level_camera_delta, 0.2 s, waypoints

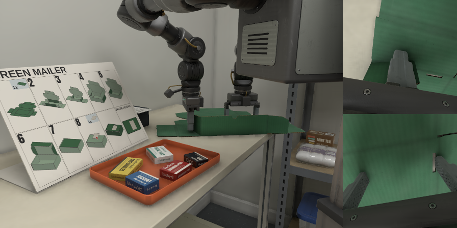R 281 293 1062, 0 100 0, 99 0 15, 109. L 70 284 971, 1 100 0, -9 0 100, 0. Base. Camera 308, 0 23 97, 100 1 0

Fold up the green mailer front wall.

R501509500500498500501 L532501511500493501500
